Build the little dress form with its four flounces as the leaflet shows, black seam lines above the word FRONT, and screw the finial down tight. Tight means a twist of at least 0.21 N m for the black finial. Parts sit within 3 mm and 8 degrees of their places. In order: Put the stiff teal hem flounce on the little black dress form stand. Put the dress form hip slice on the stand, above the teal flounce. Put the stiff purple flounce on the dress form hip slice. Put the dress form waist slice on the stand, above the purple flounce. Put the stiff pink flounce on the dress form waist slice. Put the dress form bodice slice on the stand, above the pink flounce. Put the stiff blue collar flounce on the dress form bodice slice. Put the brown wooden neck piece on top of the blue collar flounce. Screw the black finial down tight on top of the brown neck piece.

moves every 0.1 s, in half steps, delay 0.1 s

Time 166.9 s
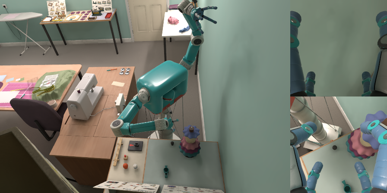C544 R515789472539572558529550418086t500450623i549500623m500550623r451500623e424765451 L577631532553513417429454447126t500573623i573500623m500427623r427500623e577689590

R505500496 L504498494
hold
hold
hold
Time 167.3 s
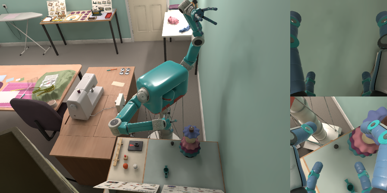C544 R513790471540572557526550418086t500450623i549500623m500550623r451500623e421765453 L577631530551514415428454449126t500573623i573500623m500427623r427500623e577689589

hold
hold
hold
hold
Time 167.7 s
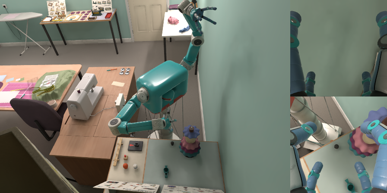C544 R513789471540572557526550418086t500450623i549500623m500550623r451500623e421765453 L577631530551513415427454449126t500573623i573500623m500427623r427500623e577689589

B500500500 E502500
E518498
R500498500 E545494
E571490
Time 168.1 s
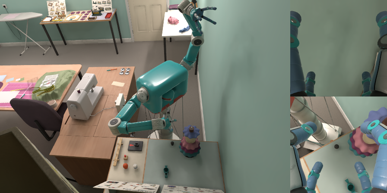C544 R512789472540572557526550418086t500450623i549500623m500550623r451500623e421765453 L576631530551513415427454449126t500573623i573500623m500427623r427500623e577689589

E580489
E565491
hold
hold
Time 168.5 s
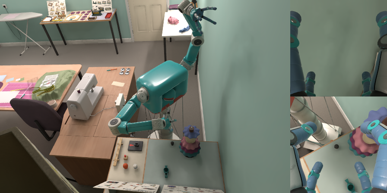C544 R512789472540572557526550418086t500450623i549500623m500550623r451500623e421765453 L576631530551513415427454449126t500573623i573500623m500427623r427500623e577689589

hold
hold
hold
hold
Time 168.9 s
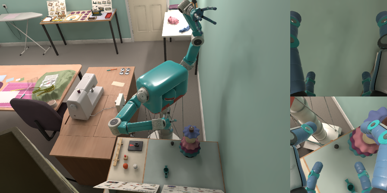C544 R512789472540572557526550418086t500450623i549500623m500550623r451500623e421765453 L576631530551513415427454449126t500573623i573500623m500427623r427500623e577689589

hold
R502510504496486502500t500507500i491500500m500492500r508500500
R504524506492472504500t500511500i488500500m500488500r512500500
R506532508492464504500t500510500i488500500m500488500r512500500
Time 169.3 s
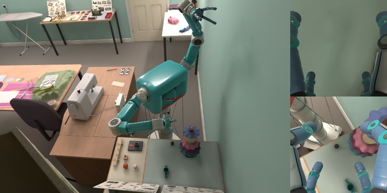C544 R512791472537573557529549418083t500452623i548500623m500548623r452500623e422766452 L576631530551513415427454449126t500573623i573500623m500427623r427500623e577689589

R504534508492462504500t500511500i488500500m500488500r512500500
R504534510490462504500t500509500i492500500r508500500
R504534510488464504500t500507499i490500498m500489498r510500498
R504532510488464502500t500503500i497500500m500497500r503500500
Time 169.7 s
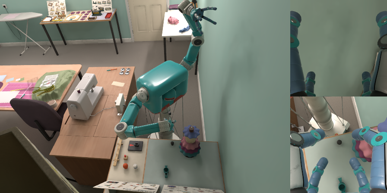C544 R513799473519578560550545426055t500466623i534500623m500534623r466500623e432772448 L577631530551513415427454449126t500573623i573500623m500427623r427500623e577689589

R504532510490464502500t500505499i493500498m500492498r508500498
R504532510490462502500t500514496i482500494m500482494r519500494
R504534510488462500500t500502500i497500500m500496500r503500500
R504534510488464498500t500497501i505500502m500505502r495500502
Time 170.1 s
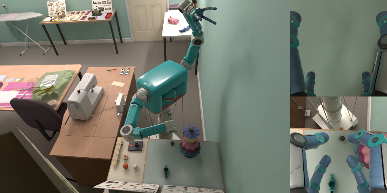C544 R514805475504582557565541437043t500471622i527500622m500527622r473500622e442777445 L576631530551513415427454449126t500573623i573500623m500427623r427500623e577689589

R504532510490464498500
R502532510490462498500t500497501
R504534510488464498500
R504534510488464496500e528506499
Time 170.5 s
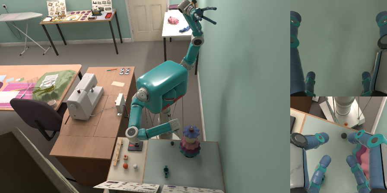C544 R514814477488587549583536457043t500471623i528500623m500528623r472500623e450781445 L576631530551513415427454449126t500573623i573500623m500427623r427500623e577689589

R502534510490464496500r499500500e524492496
R502534510490462496500e526498499
R502534512490462494500e524508500
R504532512492464492500
